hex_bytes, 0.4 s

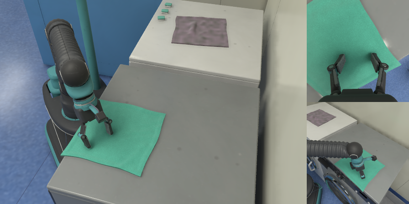R -177 747 605, 20 95 -23, -77 0 -64, 71. Camera 1610, 0 70 72, 100 0 0

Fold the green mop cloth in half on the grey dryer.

8029156D88648108C949A
